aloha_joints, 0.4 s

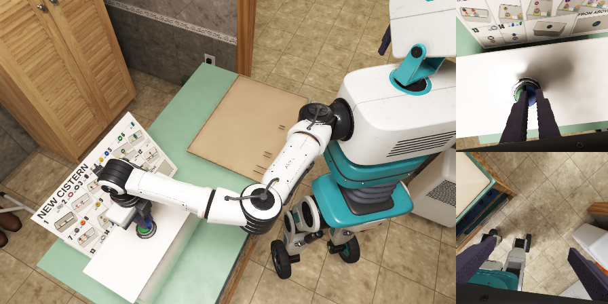R joints 122 48 -84 115 123 -107 73, 335 -191 1179, 0 0 -100, 0 -100 0, 128. L joints 80 139 -79 75 -83 96 -11, -46 734 1039, 1 0 -100, 78 -62 0, 14. Torso joints 397. Base. Camera -397 571 1849, 54 -11 -83, -21 -98 0
[1.393, 2.423, -1.382, 1.310, -1.455, 1.672, -0.195, 0.11, 2.126, 0.837, -1.462, 2.008, 2.150, -1.862, 1.279, 1.00, 0.397, 0.000, 0.000, 0.000]

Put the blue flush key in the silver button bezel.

[1.393, 2.422, -1.382, 1.307, -1.454, 1.673, -0.196, 0.31, 2.126, 0.837, -1.462, 2.008, 2.150, -1.862, 1.280, 1.00, 0.397, 0.000, 0.000, 0.000]
